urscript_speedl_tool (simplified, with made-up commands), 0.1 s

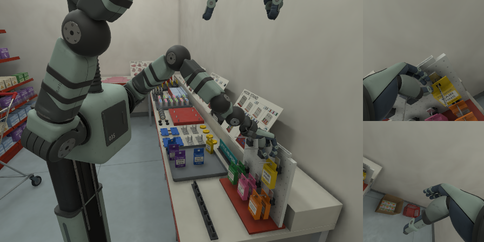R 90 -31 373, 0 100 0, 96 0 -28, 81, tips 13 -10 103, 18 89 104, 3 89 105, -11 90 102. L 320 410 673, 24 95 -19, -93 17 -31, 12, tips 13 -27 105, 20 -51 105, 5 -52 105, -8 -34 55. Base. Camera 1523, 0 38 93, 100 0 0

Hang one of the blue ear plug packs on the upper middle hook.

right: speedl(in_tool([0.004, 0.004, 0.001, 0.00, 0.00, 0.00]), a=5)
right: rq_move(0)
right: set_thumb([0.000, 0.000, 0.000])
right: set_index([0.000, 0.000, 0.000])
right: set_middle([0.000, 0.000, 0.000])
right: set_ring([0.000, 0.000, 0.000])
left: speedl(in_tool([-0.014, 0.146, -0.082, 0.00, 0.00, 0.00]), a=5)
left: rq_move(217)
left: set_thumb([0.000, 0.000, 0.000])
left: set_index([0.000, 0.000, 0.000])
left: set_middle([0.000, 0.000, 0.000])
left: set_ring([0.000, 0.000, 0.000])
set_base([0.000, 0.000, 0.00])
